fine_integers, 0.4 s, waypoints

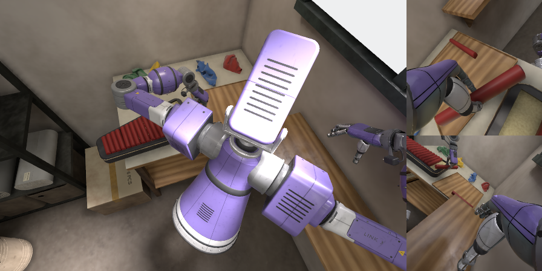R 331 -271 373, 0 0 -100, 47 88 0, 96, tips 15 -12 123, 21 106 124, 4 106 125, -13 107 122. L 315 374 128, -14 20 -97, -57 79 24, 11, tips 15 -29 124, 15 -65 125, 7 -45 63, -10 -43 56. Base. Camera -229 -63 1006, 41 30 -86, 60 -80 0
33086,-27052,37266,-7553,-30463,13,9600,1496,-1197,12309,2110,10565,12424,396,10619,12530,-1254,10669,12163,31539,37383,12770,9395,-28991,-3603,1071,1462,-2911,12400,1512,-6494,12524,679,-4471,6309,-988,-4327,5564,0,0,0

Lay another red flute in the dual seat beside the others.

33059,-27035,37240,-7545,-30455,21,9600,1493,-1193,12310,2112,10562,12425,394,10616,12531,-1256,10666,12164,27478,42938,12516,13622,-26229,-4472,0,1521,-3792,12193,1639,-5646,12308,679,-4476,6306,-987,-4335,5566,-26,0,0
